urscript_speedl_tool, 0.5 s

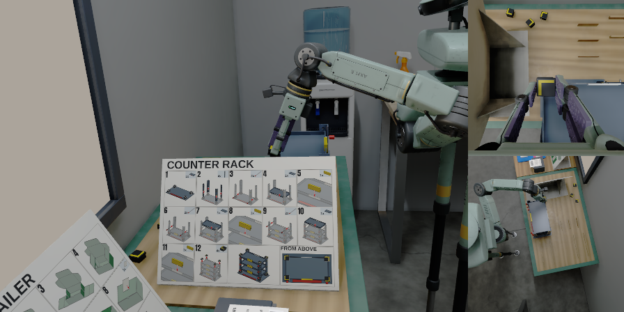R 88 365 1089, -38 92 7, 19 0 98, 33. Base. Camera 627, -2 33 94, 100 7 0

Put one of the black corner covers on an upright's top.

speedl(in_tool([-0.004, -0.001, 0.010, -0.01, -0.33, 0.00]), a=5)
rq_move(254)
set_base([0.000, 0.000, 0.000])
